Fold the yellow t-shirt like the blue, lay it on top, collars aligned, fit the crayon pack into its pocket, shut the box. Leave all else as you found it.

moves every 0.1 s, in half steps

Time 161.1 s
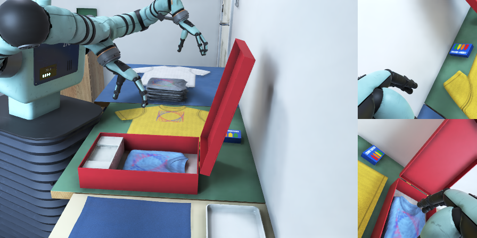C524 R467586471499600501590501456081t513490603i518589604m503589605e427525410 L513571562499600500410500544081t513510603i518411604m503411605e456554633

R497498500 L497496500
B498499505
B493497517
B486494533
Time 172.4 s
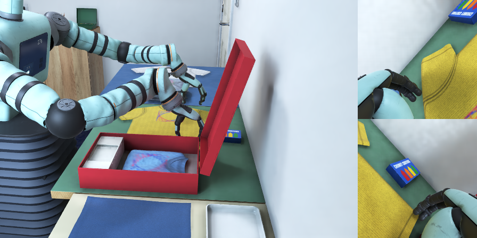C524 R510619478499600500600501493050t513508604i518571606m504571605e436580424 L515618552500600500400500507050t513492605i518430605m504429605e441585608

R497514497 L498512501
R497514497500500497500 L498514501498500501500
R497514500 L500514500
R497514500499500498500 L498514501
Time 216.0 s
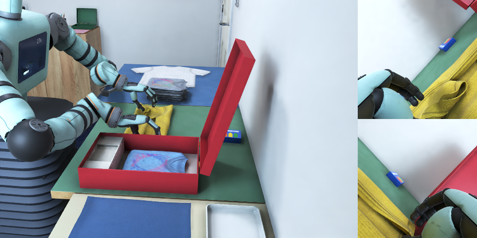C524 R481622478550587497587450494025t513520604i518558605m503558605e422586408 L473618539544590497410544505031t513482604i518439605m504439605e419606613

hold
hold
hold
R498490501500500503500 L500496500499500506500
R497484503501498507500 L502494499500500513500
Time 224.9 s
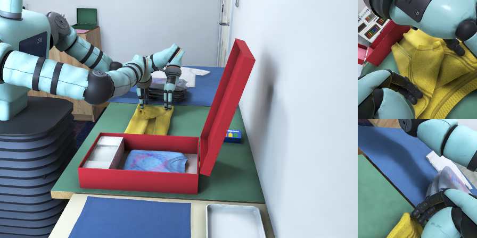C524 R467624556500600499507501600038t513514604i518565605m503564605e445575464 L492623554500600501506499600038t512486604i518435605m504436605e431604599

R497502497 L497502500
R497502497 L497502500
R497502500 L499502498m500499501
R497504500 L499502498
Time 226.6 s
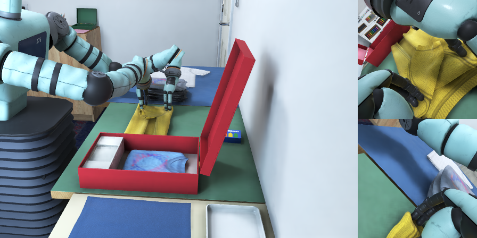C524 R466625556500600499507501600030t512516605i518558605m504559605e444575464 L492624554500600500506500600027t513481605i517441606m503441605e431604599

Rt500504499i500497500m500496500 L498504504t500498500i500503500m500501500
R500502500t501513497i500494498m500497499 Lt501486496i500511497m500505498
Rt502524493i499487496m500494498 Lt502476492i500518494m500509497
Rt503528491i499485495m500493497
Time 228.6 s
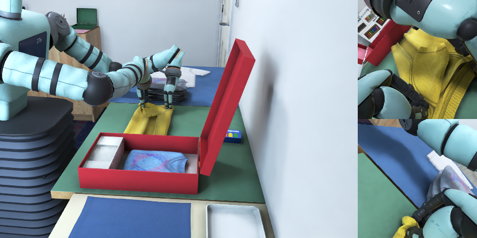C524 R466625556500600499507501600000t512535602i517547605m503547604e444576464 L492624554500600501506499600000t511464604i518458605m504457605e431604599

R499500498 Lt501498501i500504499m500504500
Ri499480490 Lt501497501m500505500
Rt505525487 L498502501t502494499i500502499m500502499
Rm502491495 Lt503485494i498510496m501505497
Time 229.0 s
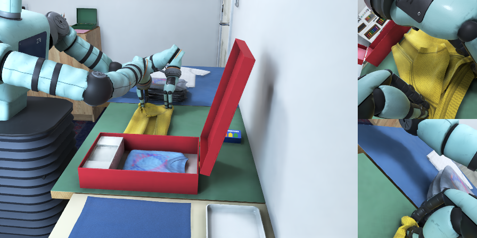C524 R466625556500600499507501600000t512535603i519546605m503546604e444576464 L492624554500600501506499600000t511463605i518458605m503458606e431604599

Lt504472487i497518491m501511494
Lt505468483i497523488m501513493
Rm500491496 Lt506471484
hold
hold
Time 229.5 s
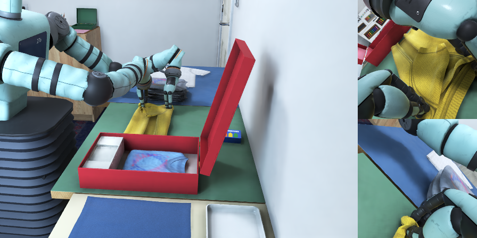C524 R466625556500600499507501600000t512535603i519546605m504547605e444576464 L492624554500600501506499600000t511458604i518462604m504459605e431604599

L498492501498500501500
L500484503496500501500
L497478503496500501500
L496476501496500501500i497518489
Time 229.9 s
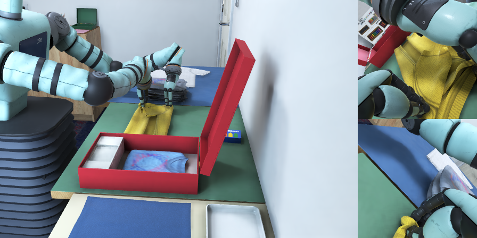C524 R467625556500600499507501600000t512535603i519546605m504546605e444576464 L492621554499600498506502600000t511458604i518462604m504460605e431603600

L497484500
hold
hold
Lt502503501i500496501m500499500
Lt502504501
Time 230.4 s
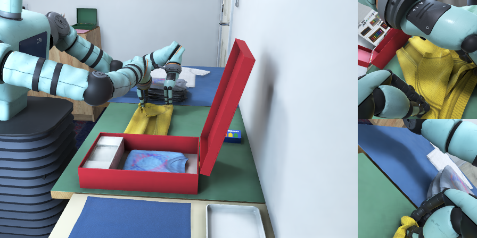C524 R467625556500600499507501600000t512535603i519546605m504546605e444576464 L492620555499600497506503600000t511459604i518459605m503458606e432603601

L498496501497500500500t502506501i500496501m500497500
L497494505t502513501i500490502m500490500
L496494508496502501500t502517501i500486501m500486500
L498494510493502501500t502520501i501483500m500485500
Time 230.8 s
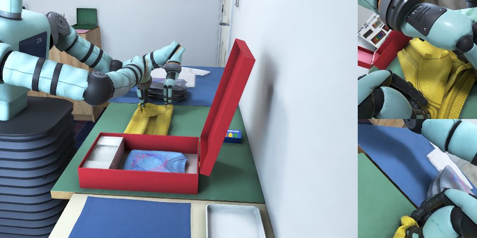C524 R467625556500600499507501600000t512535603i519546605m504546605e444576464 L491619556499600494507506600011t513472605i518448606m503447606e431603602

L498500510494500499500t500515500i499487499m500488500
L498506504
L497510500499500498500
L497512500i500499500
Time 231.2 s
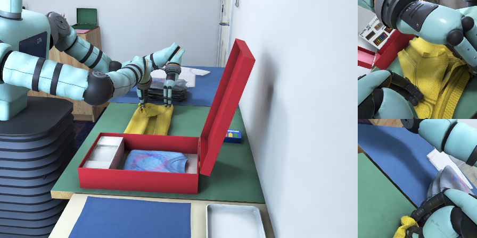C524 R467625556500600499507501600000t512535603i519546605m504546605e444576464 L491621557499600491507509599033t513483605i517438605m503438606e430604602

L499508498500500500500
hold
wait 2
L497498500
L497500500
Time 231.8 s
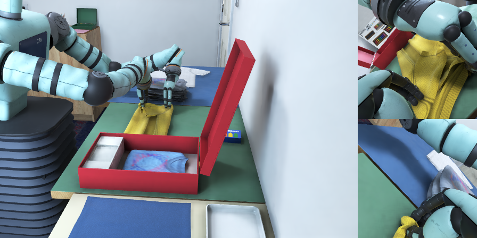C524 R467625556500600499507501600000t512535603i519546605m504546605e444576464 L491623557499600491507509599033t512484605i518438605m503438606e430605602

L499502498
L499504498
L497504497
L497504497
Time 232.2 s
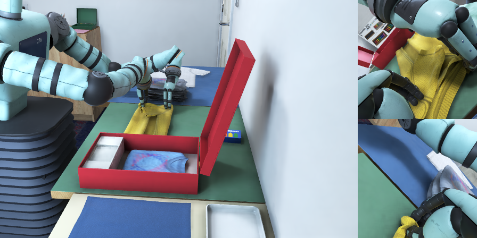C524 R467625556500600499507501600000t512535603i519546605m504546605e444576464 L491624557499600491507509599033t512484605i518438605m503438606e429605601

L499504498
L499504498
hold
Lm500500499
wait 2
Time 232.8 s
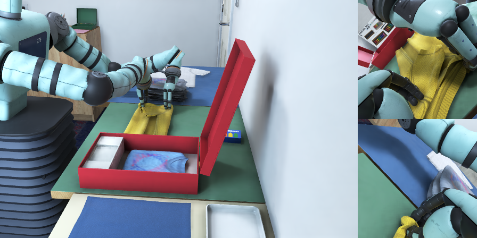C524 R466625556500600499507501600000t512535603i519546605m504547605e444576464 L491624557499600492507508599033t513484605i518438605m503438605e429605601

Lt501499500
hold
Li500499500m500500501
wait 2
Lt500496500i500503500m500503500
Lt500495500i500505500m500505500
L499502498498500501500m500505500
L497502500497500500500t500499500i500501500m500501500
L497504500497500500500t501487497i499508498m500504499
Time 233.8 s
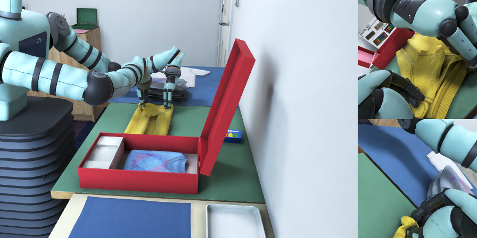C524 R466625556500600499507501600000t512535603i519546605m504547605e444576464 L491624557499599490507510599025t512479604i518442605m503442605e429605601

Lt502476492i499515495m500508497
Lt503474491i499517495m500509497
Lt502485494i500511497
Lt500495499i500506499
Lt500499500i500503499m500502500
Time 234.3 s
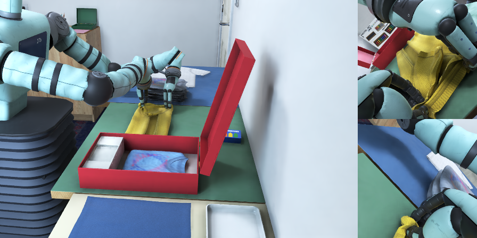C524 R466625556500600499507501600000t512535603i519546605m504547605e444576464 L491624557499599489507511599003t514464601i517450603m503448603e429606601

Lt499502501i500502500m500502501
Lt499503502i500500501m500501501
Lt499504502i500499501
Lt499503501
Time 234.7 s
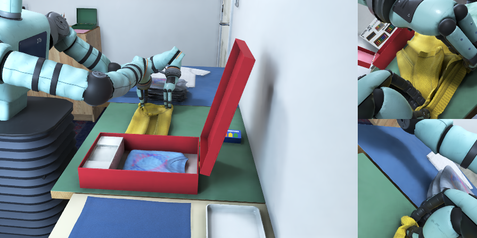C524 R466625556500600499507501600000t512535603i519546605m504547605e444576464 L491624557499599489507511599007t513469603i517450604m503448605e429606601

hold
hold
Lt501493498i500504499m500504499
Lt502483494i500511497m501507498
Lt503475488i500516493m501510496
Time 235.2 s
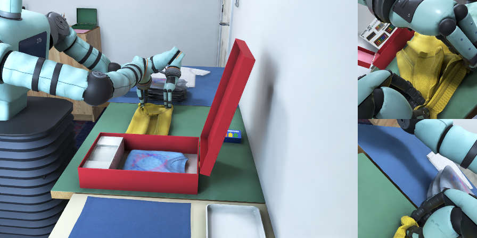C524 R466625556500600499507501600000t512535603i519546605m504547605e444576464 L491624557499599489507511599002t514466602i517452604m504450604e429606601

L498504501
L498504501t502479489i498515493m500508497
Lm500508497
Lt502479489i498516493
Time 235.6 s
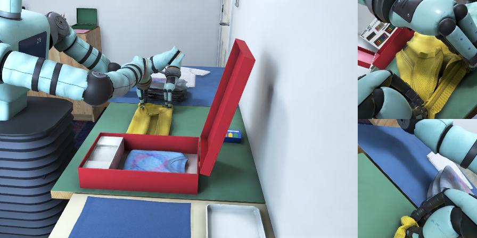C524 R466625556500600499507501600000t512535603i519546605m504547605e444576464 L491624557499599489507511599000t512465602i514452604m503452604e429606601

hold
Lt504478489m500508497
Li500517492m500509496
hold
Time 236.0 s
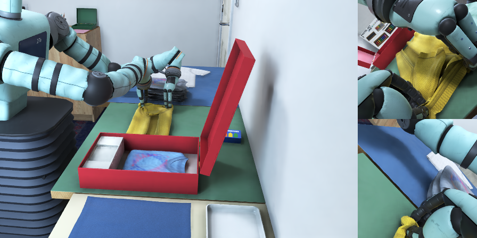C524 R466625556500600499507501600000t512535603i519546605m504547605e444576464 L491624557499599489507511599000t513464602i516452604m503453604e429606601

Lt503477488
hold
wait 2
R498492501 L500494500503500500500
R497484503 L499486498507500499500
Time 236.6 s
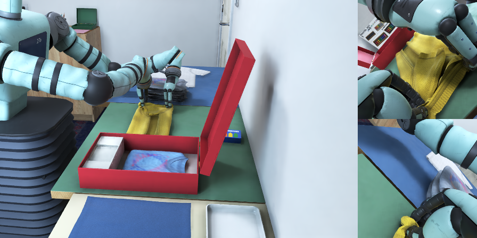C524 R466624557500600499507501600000t512535603i519546605m504547605e444575464 L491624557499600491507509599000t512464602i515452604m503453604e429605601

R497474503 L498474494510498500500
R498464501 L497464493513498500500i501518492
R496462498503500500500 L498462491513500500500
R496464495 L498462488512500498500i500518492
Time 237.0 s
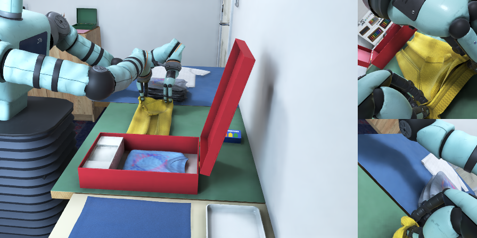C524 R466618557500600500507500600000t512535603i519546605m504546605e445572464 L492617555499600500506500600000t515464602i520453604m503454604e432601603

R497466487504500499500 L497464484510500500500m501508497
R495466481507500499500 L497466480507500499500
R496470475507500499500 L497470477507500499500t502476488i498518492
R497476471507500499500m500490495 L496474475507500499500t503476487
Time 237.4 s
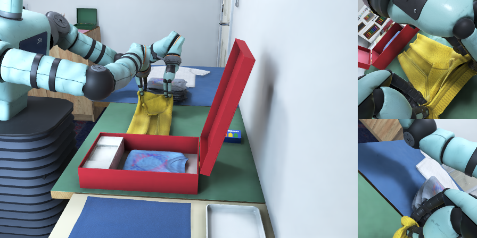C524 R466611553501600505507495600000t512535603i519546605m504547605e446570458 L491611551500600506506494600000t513464603i517453605m504455604e436596603

R496482470507500499500 L496480473507500499500i499519491m500508496
R495486468507500499500 L495486468507500499500t504475487e516494475
R494490467508500501500 L494488464507500499500
R494492464507500502500 L494488461507500499500m501508496
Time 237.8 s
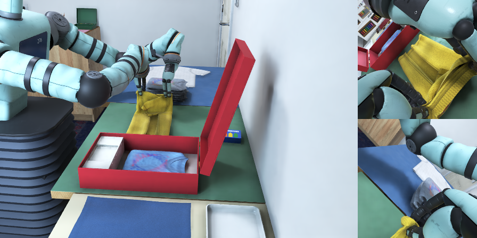C524 R466609546501599511507489599000t512535603i519546605m505546605e446571449 L491608544500599512506488599000t513464603i516453605m503455604e440593599

R496492463506498501500 L494490461506500498500i500520491
R496494463507498499500 L494492464504500499500t504475486
R493494462507500499500 L494494464506500501500m500509495
R493496462506500501500 L496496463507500499500t504474486i499520490
